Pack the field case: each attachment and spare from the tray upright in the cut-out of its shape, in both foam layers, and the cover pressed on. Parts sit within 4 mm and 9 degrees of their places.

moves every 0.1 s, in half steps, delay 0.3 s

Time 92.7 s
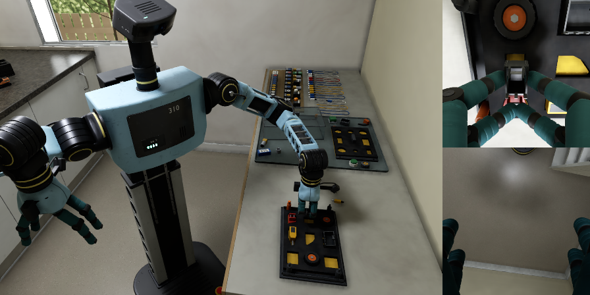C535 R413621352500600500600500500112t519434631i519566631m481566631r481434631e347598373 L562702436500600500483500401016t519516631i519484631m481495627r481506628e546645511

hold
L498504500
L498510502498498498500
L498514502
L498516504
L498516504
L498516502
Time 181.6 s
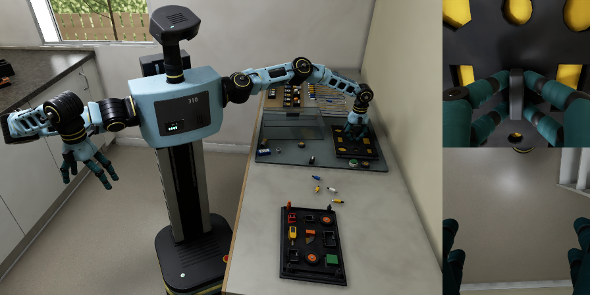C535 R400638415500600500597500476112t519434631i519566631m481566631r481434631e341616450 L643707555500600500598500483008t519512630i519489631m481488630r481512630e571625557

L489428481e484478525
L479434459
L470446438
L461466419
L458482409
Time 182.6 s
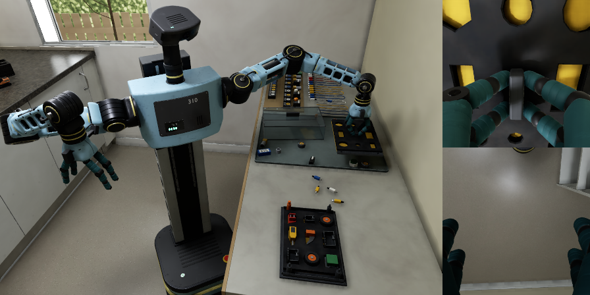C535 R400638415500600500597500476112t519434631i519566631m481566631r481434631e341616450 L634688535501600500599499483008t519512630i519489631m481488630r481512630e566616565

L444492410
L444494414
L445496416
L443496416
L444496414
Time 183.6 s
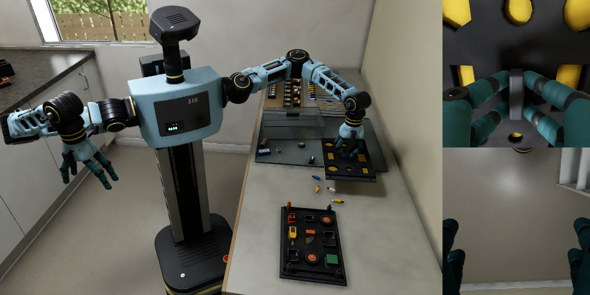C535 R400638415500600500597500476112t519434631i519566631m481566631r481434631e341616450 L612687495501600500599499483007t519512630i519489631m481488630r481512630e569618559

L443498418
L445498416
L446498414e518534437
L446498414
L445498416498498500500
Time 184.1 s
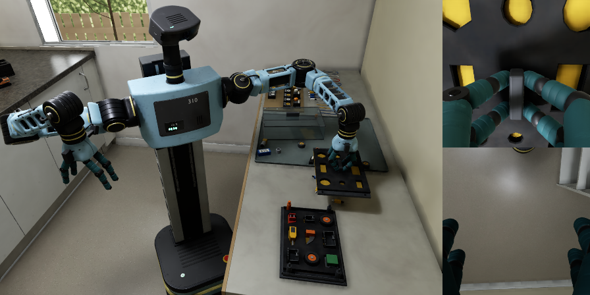C535 R400638415500600500597500476112t519434631i519566631m481566631r481434631e341616450 L599687477500600500599500484007t519512630i519489631m481488630r481512630e574624550

L445500416e509532426
L445500416
L444498412
L442498412
L442498414
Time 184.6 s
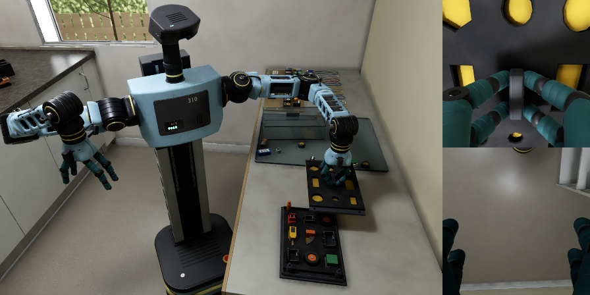C535 R400638415500600500597500476112t519434631i519566631m481566631r481434631e341616450 L588687458500600500599500485007t519512630i519489631m481488630r481512630e577632535

L441496416
L443496418
L445496422
L449498426500498500500
L454498433
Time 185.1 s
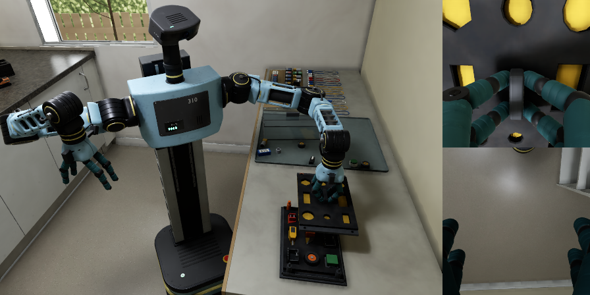C535 R400638415500600500597500476112t519434631i519566631m481566631r481434631e341616450 L577687440500600500599500485007t519512630i519489631m481488630r481512630e576638516

L460500441
L463502449
L471512460
L480520471
L489526483
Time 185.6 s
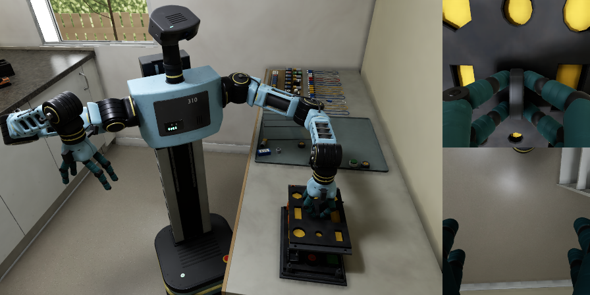C535 R400638415500600500597500476112t519434631i519566631m481566631r481434631e341616450 L566687422499600501599501486007t519512630i519489631m481488630r481512630e571640499

L494526496
L498520502
hold
Lt499480490i500532479m500531479r500470481
hold
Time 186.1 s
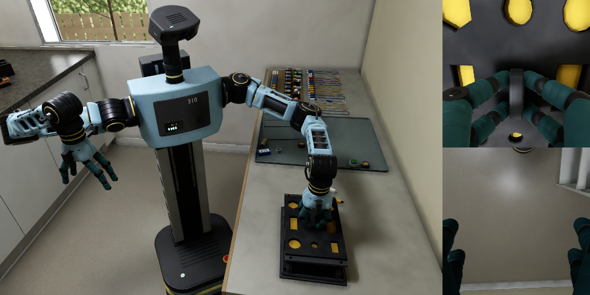C535 R400638415500600500597500476112t519434631i519566631m481566631r481434631e341616450 L562692417500600501599500486007t519512630i519489631m481488630r481512630e567642493

hold
hold
hold
L502496504
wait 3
L500504502
L500506502
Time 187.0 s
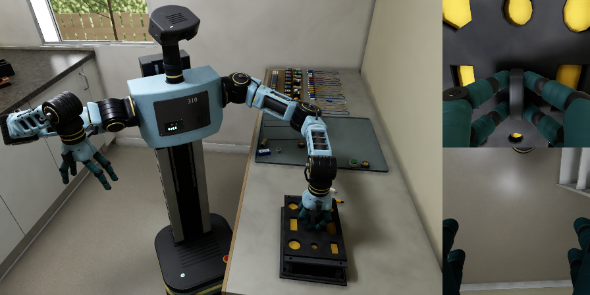C535 R400638415500600500597500476112t519434631i519566631m481566631r481434631e341616450 L562693417500600500599500486007t518512630i519489631m481489630r481512630e567643494

L500506502
hold
hold
hold
L500500502
L500504502
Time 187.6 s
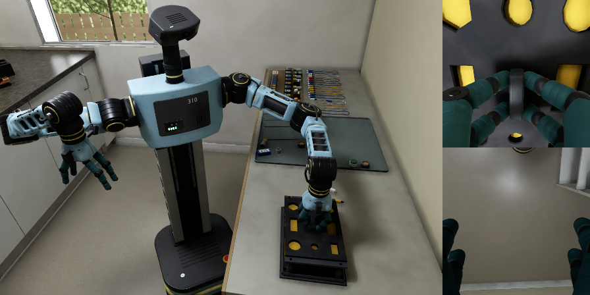C535 R400638415500600500597500476112t519434631i519566631m481566631r481434631e341616450 L562694417500600500599500486007t518512630i519489631m481489630r481512630e567643494

L500506500498502500500
L498504500
L498504500
hold
L500502502
hold
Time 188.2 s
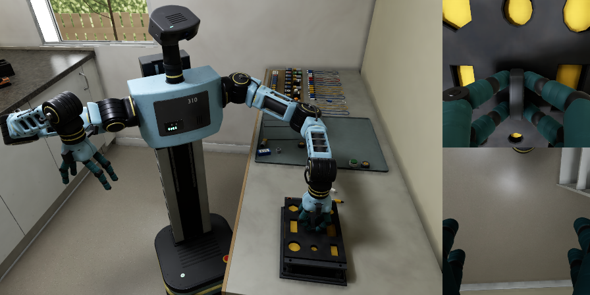C535 R400638415500600500597500476112t519434631i519566631m481566631r481434631e341616450 L562695417500600500599500485007t518512630i519489631m481489630r481512630e567643494

hold
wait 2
L500500504500502500500
L500502504
L500504502
L500504502
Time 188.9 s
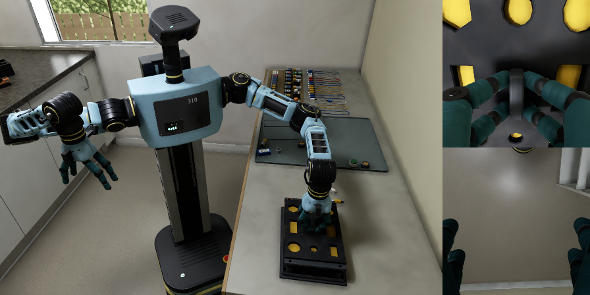C535 R400638415500600500597500476112t519434631i519566631m481566631r481434631e341616450 L562696417500600500599500485007t518512630i519489631m481489630r481512630e567644494

L498506502
L498508502
L500508502
L500506502
L500506502
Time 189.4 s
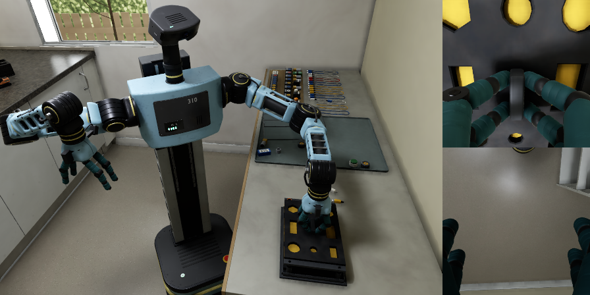C535 R400638415500600500597500476112t519434631i519566631m481566631r481434631e341616450 L562697417500600500599500484007t518512630i519489631m481489630r481512630e567644494

hold
L500504502
hold
hold
hold
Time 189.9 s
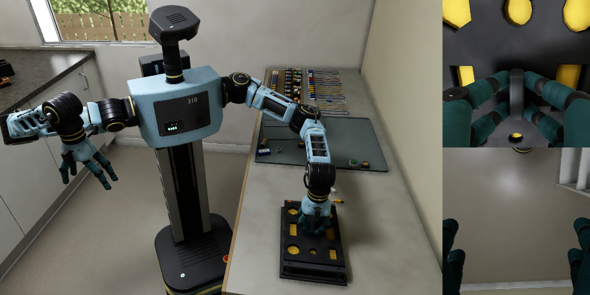C535 R400638415500600500597500476112t519434631i519566631m481566631r481434631e341616450 L562699417500600500599500484007t518512630i519489631m481489630r481512630e567645494

Lt500485493i499525486m499524486r499476487
Lt500495498i500509496m500509496r500491496
Lt500501500i500499500m500499500r500501500
Lt500503500i500497500m500497500r500503500
Lt500505500i500495500m500495500r500505500
Lt500507500i500492500m500493500r500507500
Lt500506501
Lt500503501
Li500498500m500498501
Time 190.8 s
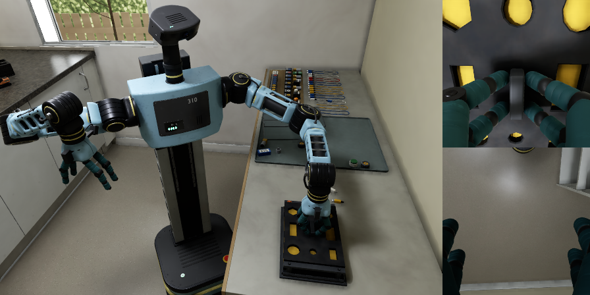C535 R400638415500600500597500476112t519434631i519566631m481566631r481434631e341616450 L562699417500600500599500484016t518517630i519485631m481485630r481516631e566645493

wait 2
L500486504t500506500i500494500m500494500r500505500
L500470504
L503450508500502500500t500505500i500495500
L509440517500504500500
L527448544500512500500
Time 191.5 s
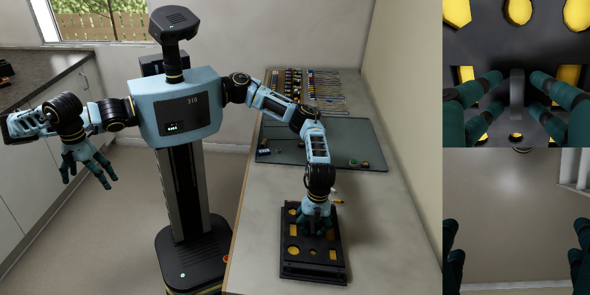C535 R400638415500600500597500476112t519434631i519566631m481566631r481434631e341616450 L562699417500600500599500484027t518522631i519478631m481479631r481522631e567645494

L545464573500522500500
L562484596500528500500
L569496607502532500500
L571504611502534500500
L569508611502534500500
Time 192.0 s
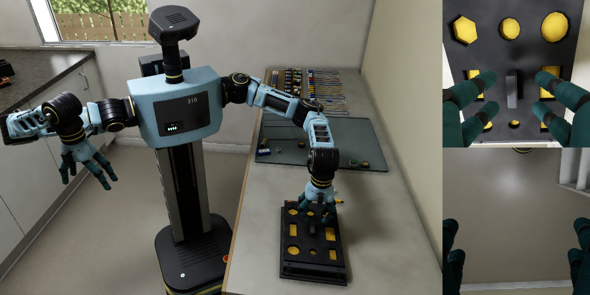C535 R400639415500600500597500476112t519434631i519566631m481566631r481434631e341616450 L566689423500600499597500478037t518527631i519473631m481474631r481526631e571641500

L569508611502534500500
L569508609502534500500
L573506607502534500500
L575506607500534500500
L575504607500534500500
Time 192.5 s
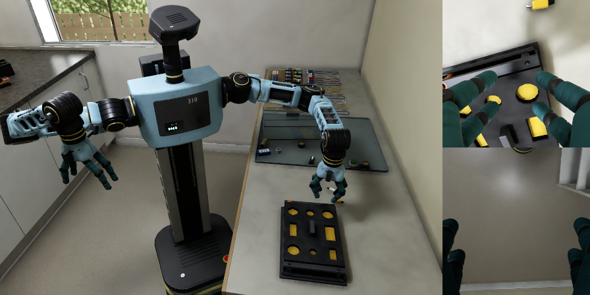C535 R400638415500600500597500476112t519434631i519566631m481566631r481434631e341616450 L581689446500600499589499454037t518527631i519473631m481473631r481526631e577637523

L573504609500534500500
L569504611502534498500
L567506613502534498500
L569506613502534498500
L571506611500532500500
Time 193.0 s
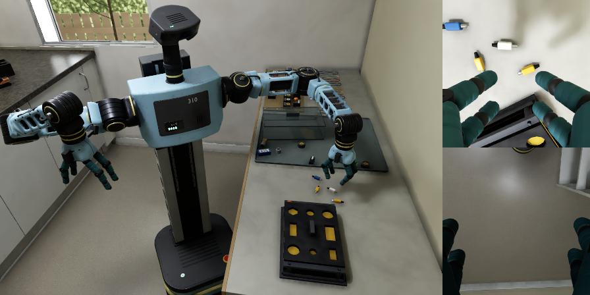C535 R400638415500600500597500476112t519434631i519566631m481566631r481434631e341616450 L597691469500600499574499433037t518527631i519473631m481473631r481526631e576628543

L571506611500532500500
L569504609500532500500e482480535
L565504605502532498500
L560510596502530498500
L547524575500524498500
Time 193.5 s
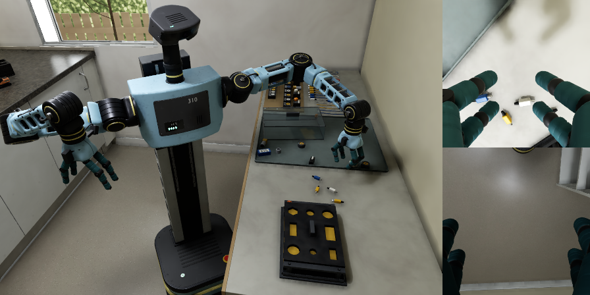C535 R400638415500600500597500476112t519434631i519566631m481566631r481434631e341616450 L613692494500600499555499416037t518527631i519473631m481473631r481526631e571620556

L533540554500518498500
L516548529
L505546514
L500536504
L498526502
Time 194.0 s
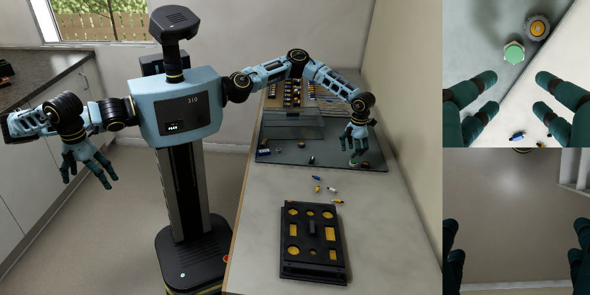C535 R400638415500600500597500476112t519434631i519566631m481566631r481434631e341616450 L625695512500600499537499407037t518527631i519473631m481473631r481526631e569618560

L498514502
hold
hold
hold
hold
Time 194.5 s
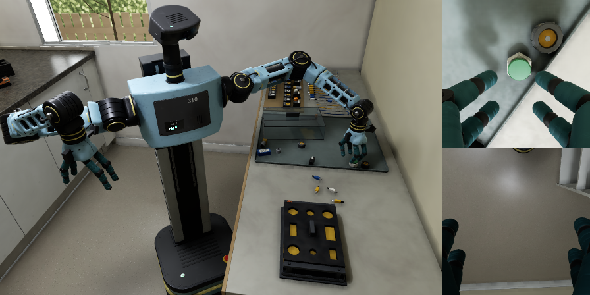C535 R400638415500600500597500476112t519434631i519566631m481566631r481434631e341616450 L626705514500600500535499406037t518527631i519473631m481473631r481526631e570620558

hold
hold
L496498500
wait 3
L498504500
L498510498500498500500
L498516498
L498518498502498502500
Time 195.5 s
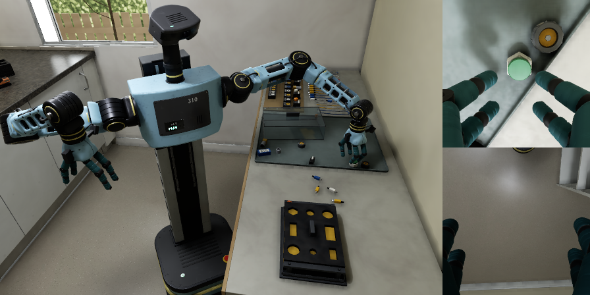C535 R400638415500600500597500476112t519434631i519566631m481566631r481434631e341616450 L626705514501600500535499406037t518527631i519473631m481473631r481526631e570619558

L498520498
L498520500
L498518500
L498516500
L498512500
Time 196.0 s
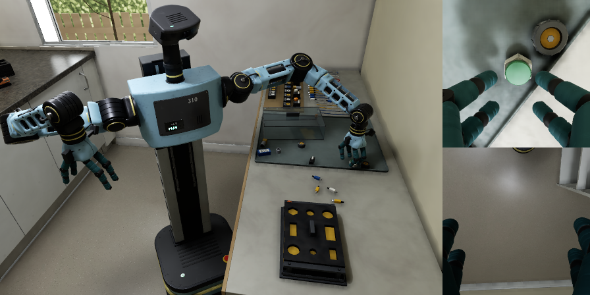C535 R400638415500600500597500476112t519434631i519566631m481566631r481434631e341616450 L626709514499600500536501407037t518527631i519473631m481473631r481526631e571621556

L498508502
L500504502
hold
hold
hold
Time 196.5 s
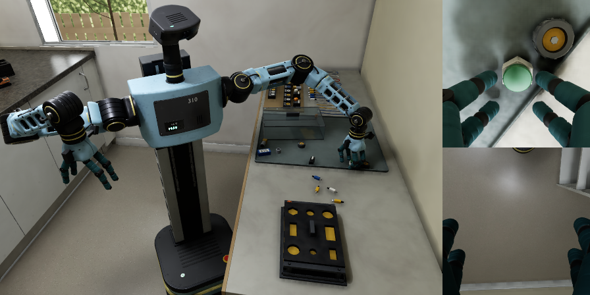C535 R400638415500600500597500476112t519434631i519566631m481566631r481434631e341616450 L626712513499600501536501407037t518527631i519473631m481473631r481526631e572622555

Lt500495500i500505500m500505500r500495500
hold
Lt500495500i500505500m500505500
Lt500495500i500505500m500505500r500495500
Lt500495500i500505500m500505500r500495500
Lt500496499i500507498m500506498r500493498
Lt500492497i500515495m500512496r500487496
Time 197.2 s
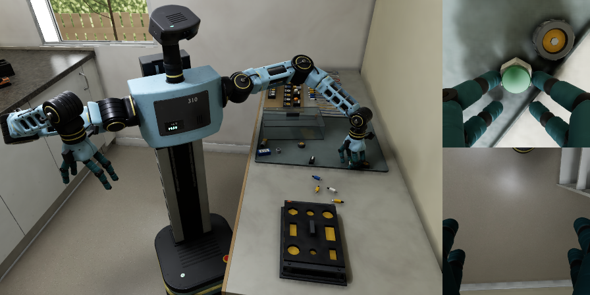C535 R400638415500600500597500476112t519434631i519566631m481566631r481434631e341616450 L626712513500600500536501407029t518522631i519477631m481478631r481522631e572622555

Lt500488495i500521491m500517493r500483493
Lm500514494r500486494
Li500520492m500508496
Lm500502499r500489496
Lr500491497
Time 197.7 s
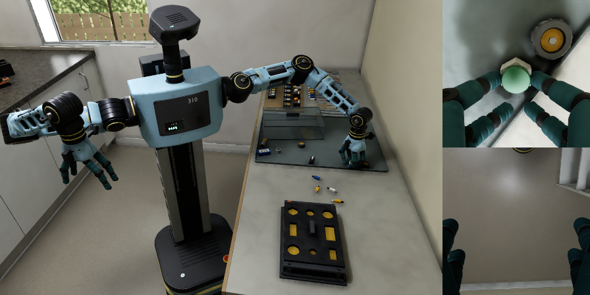C535 R400638415500600500597500476112t519434631i519566631m481566631r481434631e341616450 L626712513500600500536500407025t518520631i519479631m481492627r481516630e572622555

Lt500488496
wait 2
Le498508506
Le495516510
Le495522514
Le495522512
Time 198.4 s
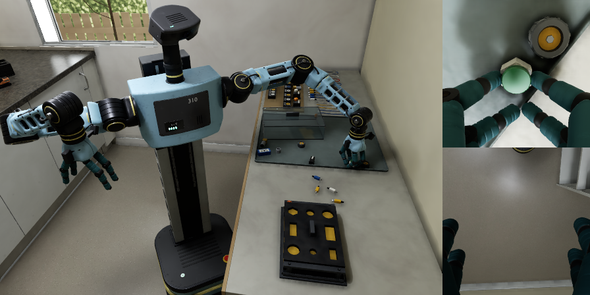C535 R400638415500600500597500476112t519434631i519566631m481566631r481434631e341616450 L626712513500600500536500407024t518520631i519480631m481497625r481514629e572622555

Re498492502 L498498504500500500500e495522512
Le495524512
Le495524510
Re498498500 Li500519493r500491496e493530508
Le493532510
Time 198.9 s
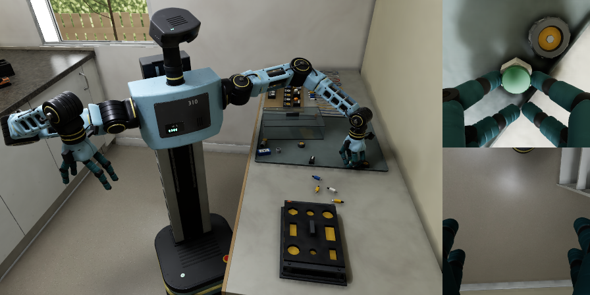C535 R400638415500600500597500476112t519434631i519566631m481566631r481434631e341617450 L626712513500600500536500407024t518520631i519480631m481497625r481514629e571627557

L498498498e491534507
Le491540507
Le488544507
Le486550505
Le484558501
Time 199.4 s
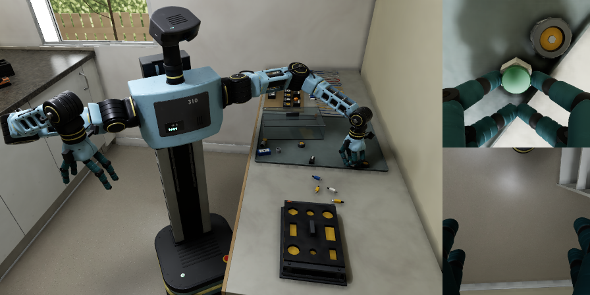C535 R400638415500600500597500476112t519434631i519566631m481566631r481434631e341616450 L626712514500600500536500407024t518520631i519480631m481495626r481507627e570633559

Le484564497
Le480570493
Le479574487
Le479566481
hold
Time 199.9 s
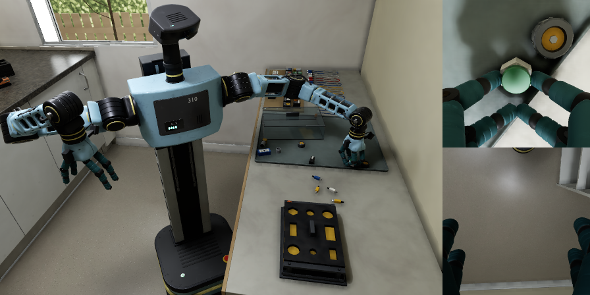C535 R400638415500600500597500477112t519434631i519566631m481566631r481434631e341615450 L626712514500600500536500407024t518520631i519480631m481494626r481507627e567644560

hold
hold
hold
hold
Le507476511
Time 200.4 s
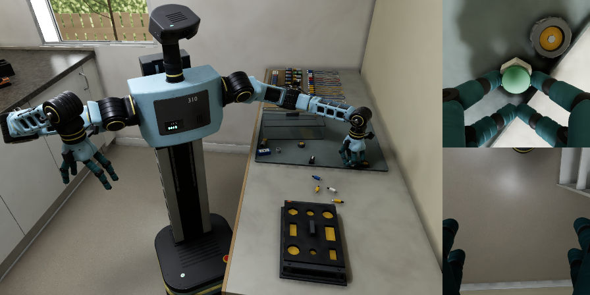C535 R400638415500600500597500476112t519434631i519566631m481566631r481434631e341615450 L626712513500600500536500407024t518520631i519480631m481494626r481507627e563655557

Le515450517
Le521432517
Le519430511
Le518434505
Le516440501
Le514446497
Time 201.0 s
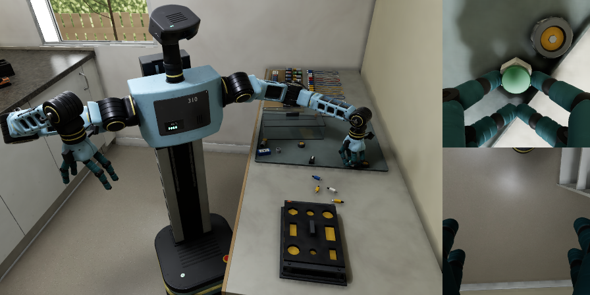C535 R400638415500600500597500476112t519434631i519566631m481566631r481434631e341615450 L626712514500600500536500407024t518520631i519480631m481494626r481507627e565649560

Le512452495
Le511458493
Le509464493
Le509466491
Le507470490
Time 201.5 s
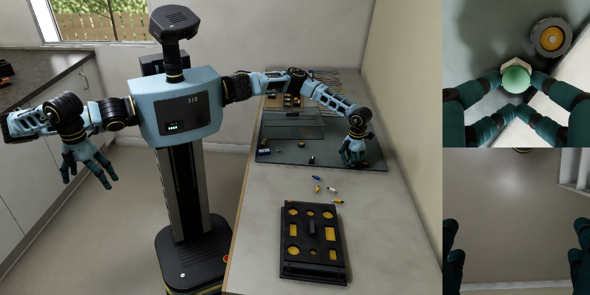C535 R400638415500600500597500476112t519434631i519566631m481566631r481434631e341615450 L626712513500600500536500407024t518520630i519480631m481494626r481507627e569636560

Re500504498 Le507472490
hold
hold
hold
hold
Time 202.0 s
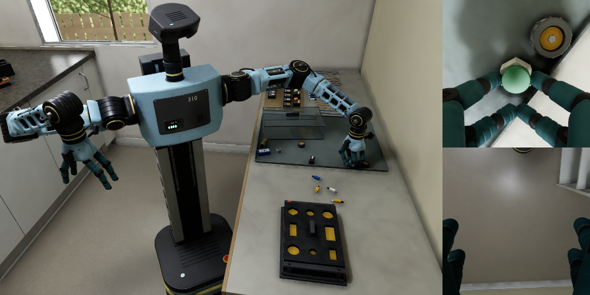C535 R400638415500600500597500476112t519434631i519566631m481566631r481434631e340615450 L626712513500600500536500407024t518520630i519480631m481494626r481507627e571628558

L498486502
L498470502
L500448500
L500430500
L492412495
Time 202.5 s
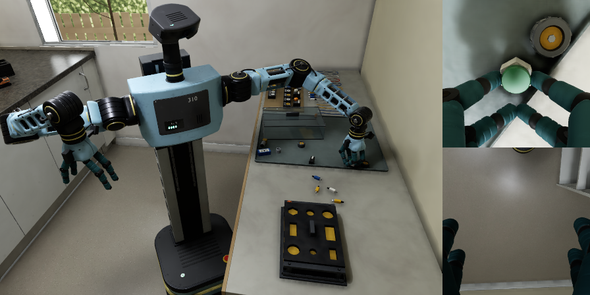C535 R400638415500600500597500476112t519434631i519566631m481566631r481434631e341616450 L626711513500600500536500407024t518520630i519480631m481494626r481507627e571628558

L481404487
L454416463
L430440437
L415466418
L410482410
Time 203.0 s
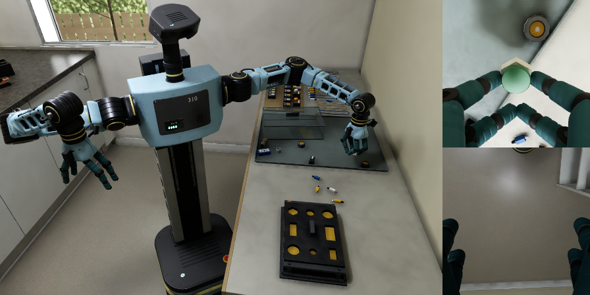C535 R400638415500600500597500476112t519434631i519566631m481566631r481434631e341616450 L624694512500600500536500407024t518520630i519480631m481494626r481507627e568626562

L406492408
L402496409
L402500409
L402502409
L402500407
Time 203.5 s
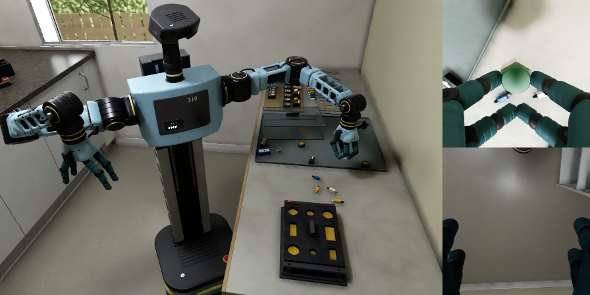C535 R400638415500600500597500476112t519434631i519566631m481566631r481434631e341616450 L606688494501600500536500407024t518520630i519480631m481494626r481507627e569625561

L402498407
L402496409
L403494413498502500500
L401494415
L401494415
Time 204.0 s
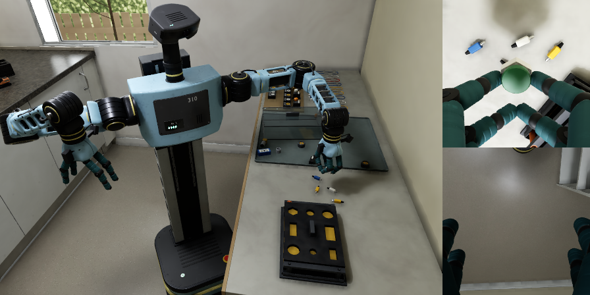C535 R400638415500600500597500476112t519434631i519566631m481566631r481434631e341616450 L585688473500600501536501407024t518520630i519480631m481494626r481507627e574626550

L403494413
L408496412
L413496414e495502395
Re500500500 L421498421
L430506433e486500413
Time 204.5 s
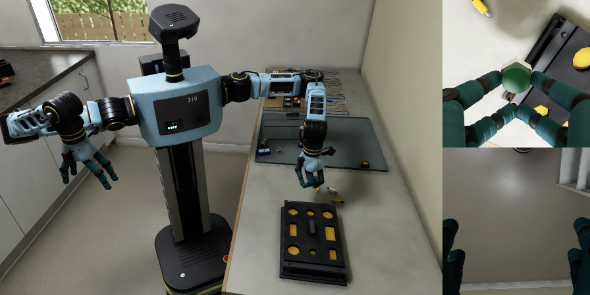C535 R400638415500600500597500476112t519434631i519566631m481566631r481434631e341616450 L564687454501600500535500406024t518520630i519480631m481494626r481507627e578628531

L441518448
L462528467
L481538487
L494536498
L500528502
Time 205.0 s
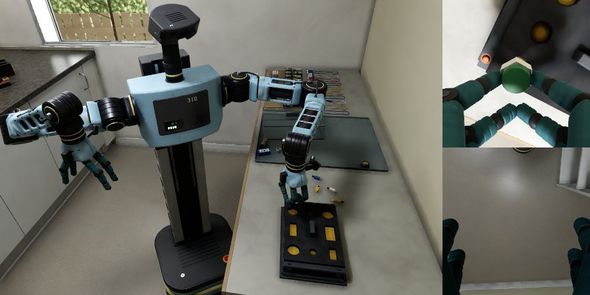C535 R400638415500600500597500476112t519434631i519566631m481566631r481434631e340616450 L548689438501600501535500406024t518520630i519480631m481494626r481507627e576629510

L500516502
hold
L500500502
hold
hold
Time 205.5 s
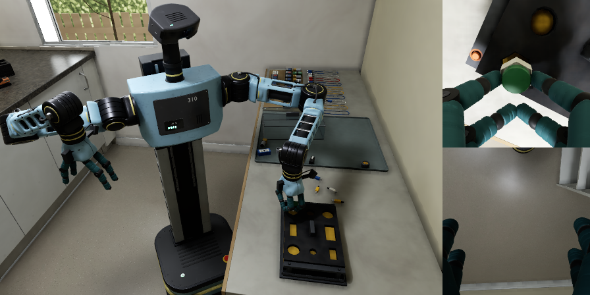C535 R400638415500600500597500476112t519434631i519566631m481566631r481434631e340616450 L547695437500600500535500406024t518520630i519480631m481494626r481507627e575631507

hold
hold
L502500502
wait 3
L500502504
L498506504500502500500
L498510504
L498512502
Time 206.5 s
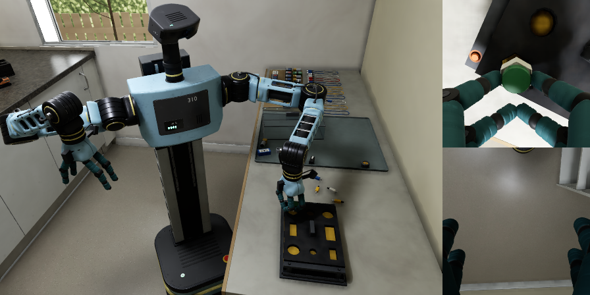C535 R400638415500600500597500476112t519434631i519566631m481566631r481434631e340616450 L547695437500600500535500406024t518520630i519480631m481494626r481507627e575631508

L498512502
L498512504
L498512504
L500510504
L500508502
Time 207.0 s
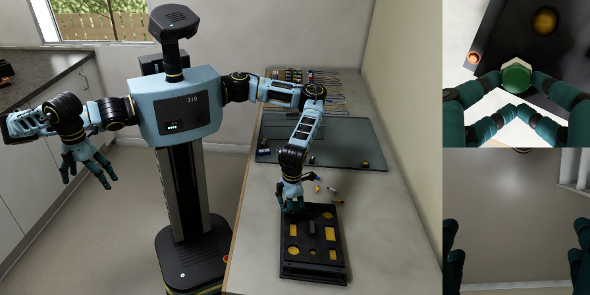C535 R400638415500600500597500476112t519434631i519566631m481566631r481434631e340616450 L547698437500600500534500406024t518520630i519480631m481494626r481507627e575632507

L500506502
hold
hold
Lt500491497i500514495m500502499r500497498
L500502502500502500500t500497499i500505499m500501500r500499500
